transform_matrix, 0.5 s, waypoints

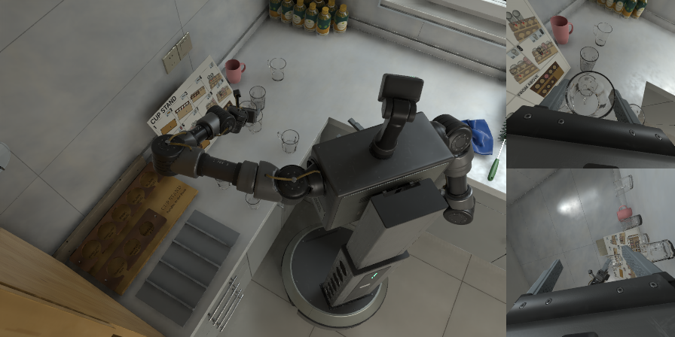R 342 -84 196, 90 39 20, 12 21 -97, 110. L 552 252 225, 64 -41 -65, -54 -84 1, 76. Base. Camera -396 482 1468, 48 -11 -87, -32 -95 -5
right matrix: 0.416 0.122 0.901 0.342 -0.898 0.211 0.386 -0.084 -0.143 -0.970 0.198 0.196; gripper: 0.110
left matrix: 0.552 -0.538 0.637 0.552 -0.347 -0.843 -0.411 0.252 0.758 0.005 -0.652 0.225; gripper: 0.076
base: 0.000 0.000 0.000

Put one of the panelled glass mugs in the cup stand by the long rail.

right matrix: 0.415 0.122 0.901 0.342 -0.898 0.211 0.385 -0.084 -0.144 -0.970 0.197 0.196
left matrix: 0.655 0.046 0.754 0.529 0.030 -0.999 0.036 0.451 0.755 -0.001 -0.656 0.225; gripper: 0.066
